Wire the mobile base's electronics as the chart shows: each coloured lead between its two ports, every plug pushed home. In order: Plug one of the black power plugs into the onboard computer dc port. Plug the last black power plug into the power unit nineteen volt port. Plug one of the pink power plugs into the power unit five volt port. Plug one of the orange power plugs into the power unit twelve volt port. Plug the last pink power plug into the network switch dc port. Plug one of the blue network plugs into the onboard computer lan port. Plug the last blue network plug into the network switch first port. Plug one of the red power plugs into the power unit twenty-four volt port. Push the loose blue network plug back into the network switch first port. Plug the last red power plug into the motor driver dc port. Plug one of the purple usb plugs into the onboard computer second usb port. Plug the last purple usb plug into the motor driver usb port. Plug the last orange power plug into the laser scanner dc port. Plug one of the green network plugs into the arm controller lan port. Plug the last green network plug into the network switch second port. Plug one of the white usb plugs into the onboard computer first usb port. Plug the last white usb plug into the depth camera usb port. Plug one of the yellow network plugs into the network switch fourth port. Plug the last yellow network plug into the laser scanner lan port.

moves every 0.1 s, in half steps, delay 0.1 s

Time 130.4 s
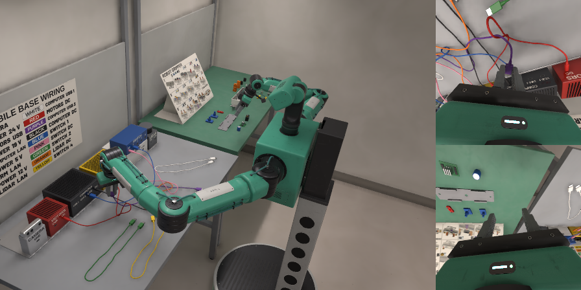C532 R549753746459591503493500400060e662722748 L410767564488598517419501441015e483718487

L445540493502434504500
L447540494502440504500
L446540501502456504500
L446538510501472502500
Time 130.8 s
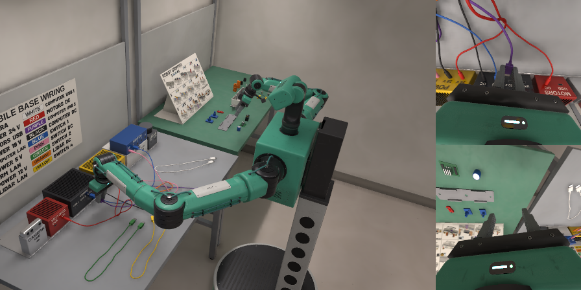C532 R549753746459591503493500400060e662721748 L398776563480597511454500411015e479719493

L454532514
L466522512499496503500
L485512505
hold
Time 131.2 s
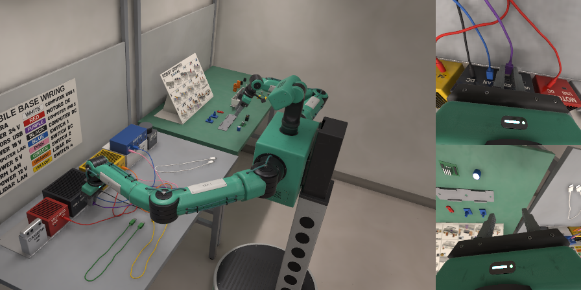C532 R549753746459591503493500400060e662721748 L389782565478597509461500408015e474722502

hold
hold
L500498500
hold
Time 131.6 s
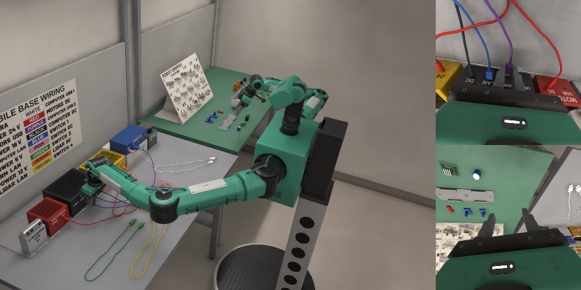C532 R549753746459591503493500400060e662721748 L389783565478597509461500408015e474723502

hold
L492496501
L482496503501500502500
L478496505
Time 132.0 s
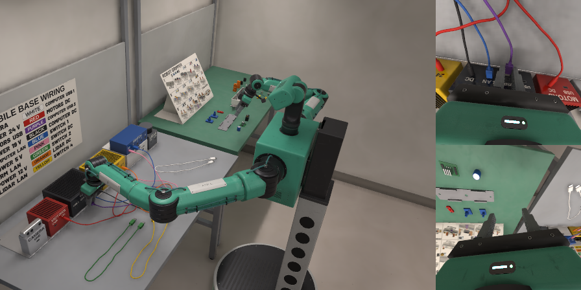C532 R549753746459591503493500400060e662721748 L388782566478597509461500408015e474723503

L483498505
L485498505501500502500
L485498506
L483496507502500504500
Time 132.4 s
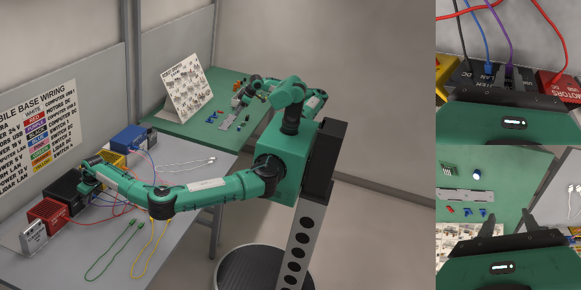C532 R549753746459591503493500400060e662721748 L384783567478597509461500408015e472723507

L482496508
L485496506502500506500
L491496504e496492506
Le499494503
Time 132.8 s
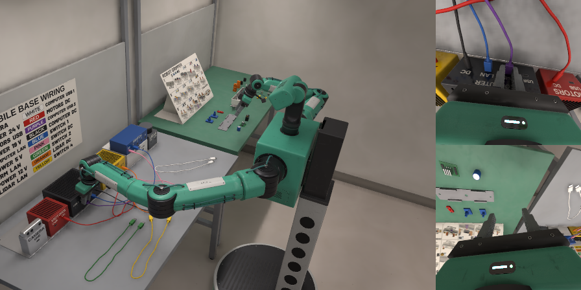C532 R549753746459591503493500400060e662721748 L383783567478597509461500408015e471724509

hold
hold
L498496501502500504500
L506496498501500502500
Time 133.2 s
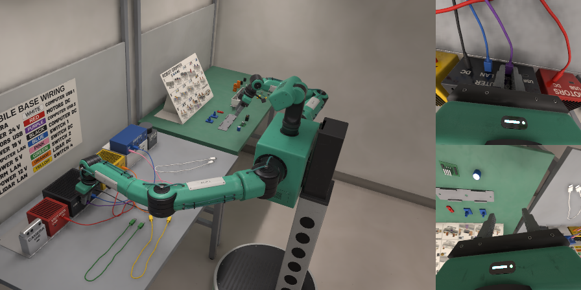C532 R549753746459591503493500400060e662722748 L383783567478597509461500408015e471723509

L506496499
hold
hold
L504494500500502500514
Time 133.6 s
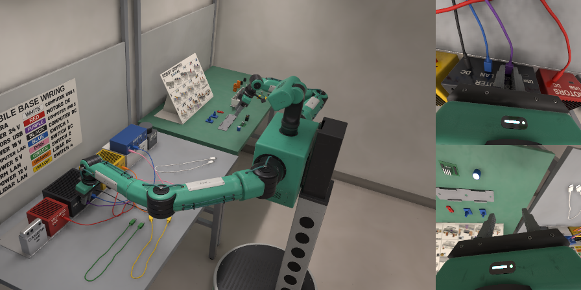C532 R548753746459591503493500400060e662722748 L383783567477597509462500408015e471723508

hold
L506492499
L506492498502500499494
L508480494
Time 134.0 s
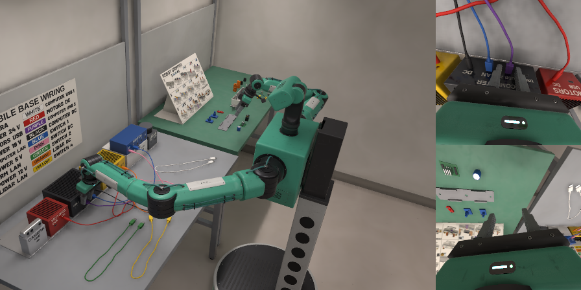C532 R549753746459591503493500400060e662722748 L383782567477597509461500408029e472722508

L518462490
L536454493500506500500
L557460501500520500500
L576474515500536500500
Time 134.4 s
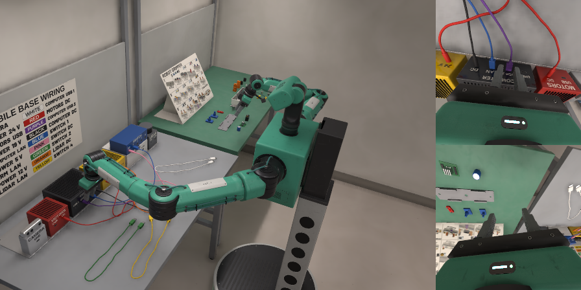C532 R549753746459591503493500400060e662722748 L388774566477597511458500409023e473720503

L590486533501554502505e521496458
L600494544500566500504e519494468
L604498549502572499500
L606502550502572499500
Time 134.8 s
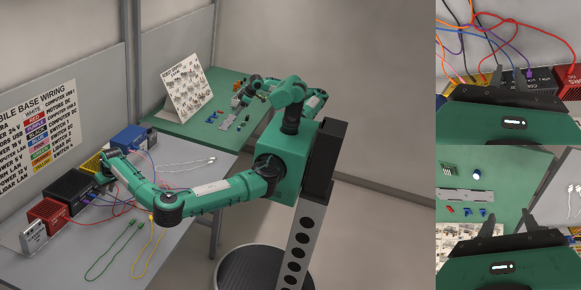C532 R549753746459591503493500400060e662721748 L407772574482597519426499433027e478719494

L606500548502572499500
L606500548502572499503
L605500546502572499500
L605500546502572499500e494498507
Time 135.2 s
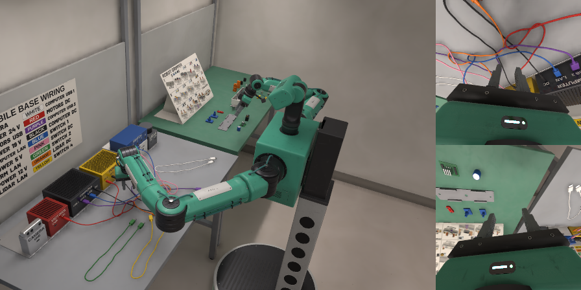C532 R549753746459591503493500400060e662721748 L429772584494596526402500478030e481720490

L606500548502574499500
L605498546502572499504
L604498544501570497500
L606496544501572497500
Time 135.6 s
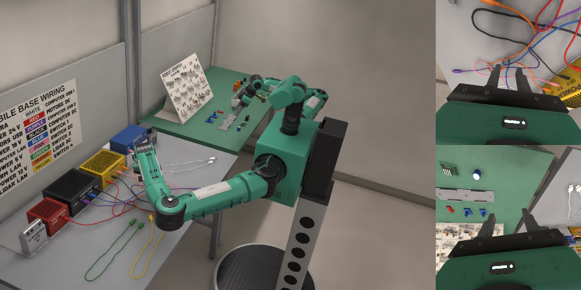C532 R549753746459591503493500400060e662721748 L450772594508596526404500530034e480721492

L605496542502572499500
L604496540502570499503e477500543
L603498541501570497500e473496553
L599504542501570497500
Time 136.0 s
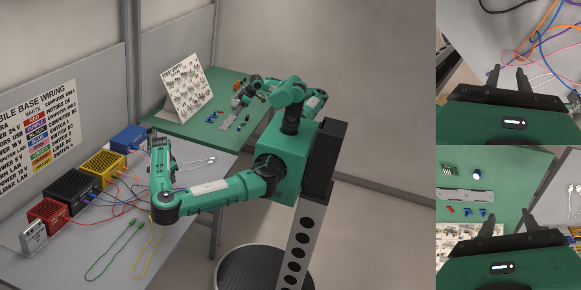C532 R549753746459591503493500400060e662721748 L472772603520596519432500573037e476722499

L595518539501570497500
L588528536501568497500
L578536529500562500500
L562534523500552500500
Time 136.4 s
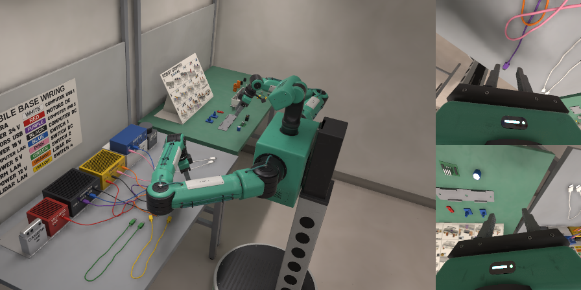C532 R549753746459591503493500400060e662722748 L491776612529596507476500597037e470724513

L543526514502536499500e490508548
L525514507502520499500e495504524
L510504502500508500500
hold
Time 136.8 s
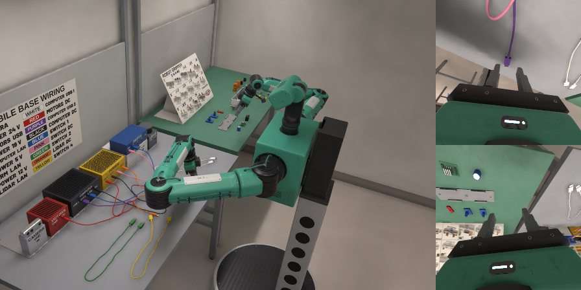C532 R549753746459591503493500400060e662721748 L499781615529596500499500600037e467726523

hold
hold
L507516495502500499496
L510532493502500499493
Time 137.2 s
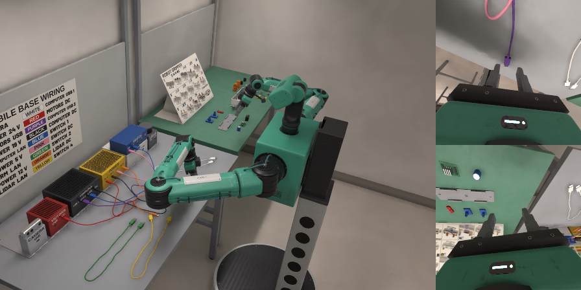C532 R549753746459591503493500400060e662721748 L499781615529596500500500600036e467727524

L514544492
L513542494
L513536494
L509524496
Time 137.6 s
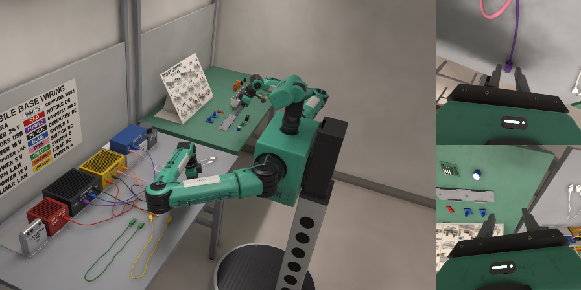C532 R549753746459591503493500400060e662721748 L502790614530595500500500600030e467731523

L506512498
hold
hold
L501498497500500500470
hold
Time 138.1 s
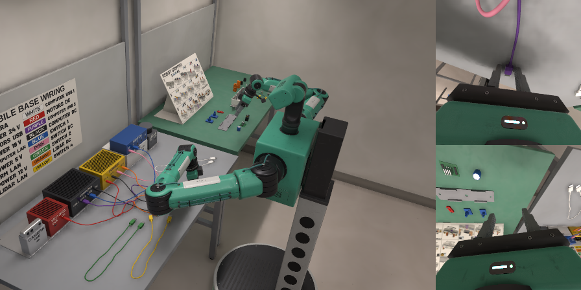C532 R549753746459591503493500400060e662721748 L503793614530595500500500600030e468733523

hold
hold
hold
hold
L499478494500498500500
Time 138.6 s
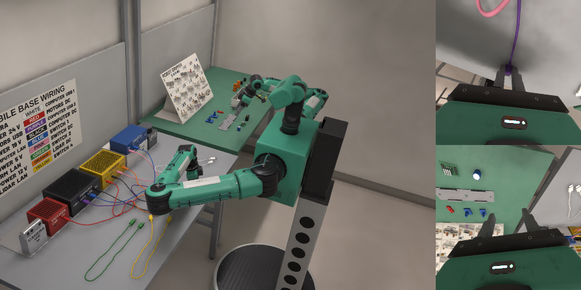C532 R549753746459591503493500400060e662721748 L503793614530595500500500600015e468733523

L494456485500494500500
L483450460500478500500e511470445
L470458430500462500500e526466404
L457460405500448500500
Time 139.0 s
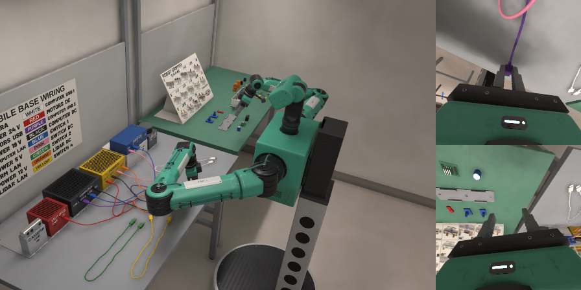C532 R549753746459591503493500400060e662721748 L500785609529596503489500599015e469730518

L451462392500442500500
L447464388500440500500
L443466392499440498500
L432470399499438498500
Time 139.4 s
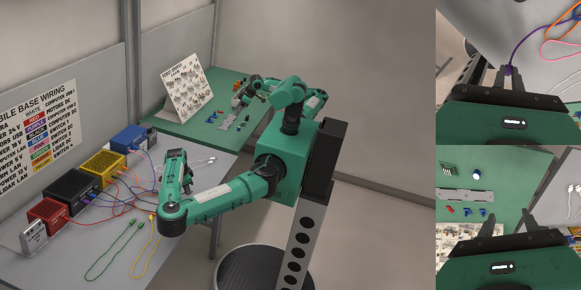C532 R549753746459591503493500400060e662721748 L490777587525595516449499586015e482724489

L421474403500436500500
L413482409500438500500
L406486414500438500500
L400490419500438500500
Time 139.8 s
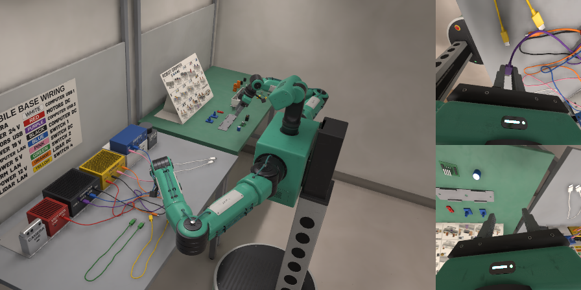C532 R549753746459591503493500400060e662721748 L472772567517595526416500555015e500722469

L395492423498438501500e532492473
L394492426498438501500e521492482
L394492426498438501500e513494490
L394492426501438502500
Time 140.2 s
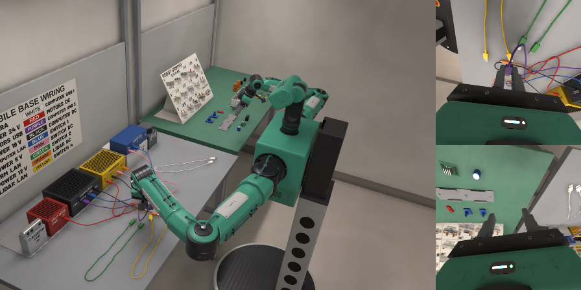C532 R549753746459591503493500400060e662721748 L450771551504595530401501512015e508720463

L392492427501438502500
L387494431498436501500
L384496439498438501500
L380496449499438503500
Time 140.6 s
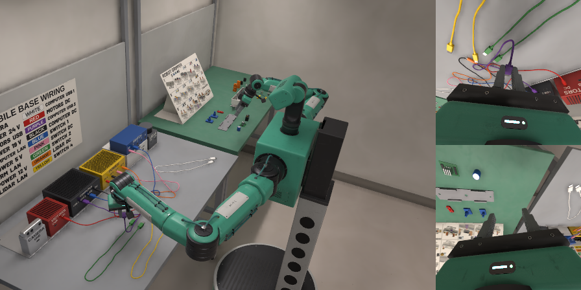C532 R549753746459591503493500400060e662721748 L427770535491595529406501467015e508720463

L376494460499438503500e448496540
L372496470499438503500e436496554
L369504478499438503500e428498566
L375524484499440503500e427502573
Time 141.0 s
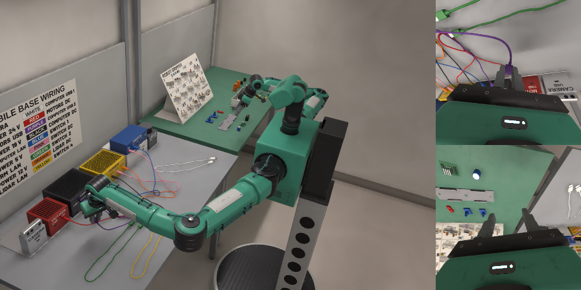C532 R549753746459591503493500400060e662721748 L401770526479595522430501429015e498720471

L387538490499444503500e432512579
L406546499499458503500e439514576
L429548511499474503500e447520573
L448534516e459516561
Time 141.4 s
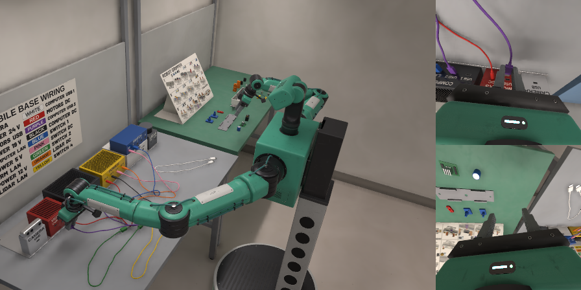C532 R549753746459591503493500400060e662721748 L379778524473595514459501409015e484722486

L467522519
L483510512498500501500
L496502506
hold
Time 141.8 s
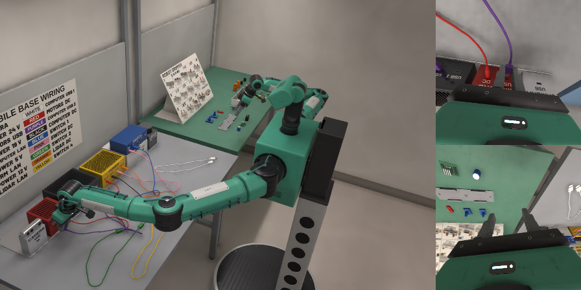C532 R549753746459591503493500400060e662721748 L372783526472595512461500408015e478724495

hold
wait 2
L502498504
hold
hold
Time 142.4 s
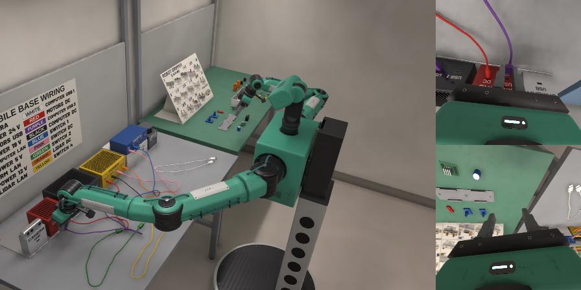C532 R549753746459591503493500400060e662721748 L372783527472595512461500408015e478724495

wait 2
L500498500
L492498501501500502500
L486500502
L484500503
